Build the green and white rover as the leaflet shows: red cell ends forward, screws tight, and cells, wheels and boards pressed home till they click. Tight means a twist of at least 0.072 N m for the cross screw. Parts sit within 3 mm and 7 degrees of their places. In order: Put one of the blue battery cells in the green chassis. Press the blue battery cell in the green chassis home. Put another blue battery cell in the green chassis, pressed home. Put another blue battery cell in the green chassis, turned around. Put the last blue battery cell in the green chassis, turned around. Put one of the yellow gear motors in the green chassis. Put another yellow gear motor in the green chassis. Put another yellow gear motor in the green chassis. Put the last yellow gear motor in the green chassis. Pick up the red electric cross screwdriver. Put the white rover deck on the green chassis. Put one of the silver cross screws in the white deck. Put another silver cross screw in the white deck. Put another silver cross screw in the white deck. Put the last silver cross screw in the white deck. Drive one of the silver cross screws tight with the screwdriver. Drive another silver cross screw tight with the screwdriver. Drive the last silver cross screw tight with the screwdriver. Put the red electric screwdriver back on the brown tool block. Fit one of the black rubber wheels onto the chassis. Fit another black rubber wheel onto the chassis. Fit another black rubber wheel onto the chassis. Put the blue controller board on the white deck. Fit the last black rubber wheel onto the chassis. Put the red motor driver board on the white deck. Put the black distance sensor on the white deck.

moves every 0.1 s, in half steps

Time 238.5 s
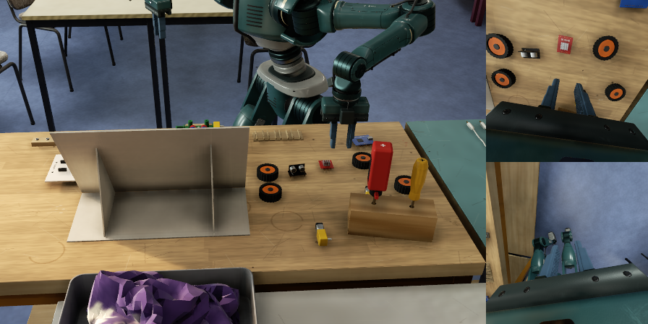C533 R430665698500600500450500587030e415633769 L562688553500600501600500499030e614620607

L555528432498508500500e491510482
L554532434498510500500e489510480
L549536442498508500500e488512478
L541542450498508500500
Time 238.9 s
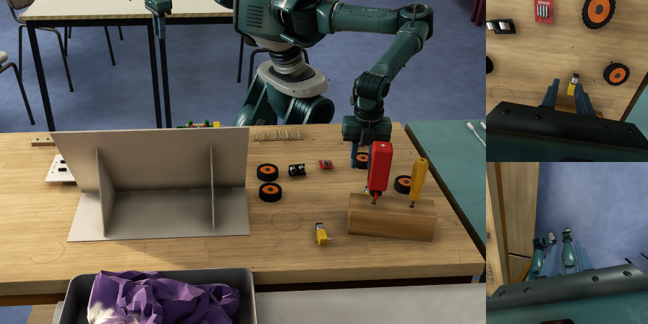C533 R430665698500600500450500587030e415633769 L574694540499600501600501493030e611623603

L528544466
L516546480
L508540491
L503534496
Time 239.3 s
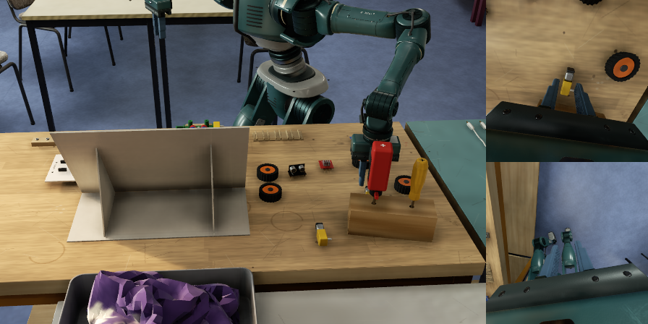C533 R430665698500600500450500587030e415633769 L578703535500600500600500491030e609624599

L500528500
L498526500
L498520500
L500514500
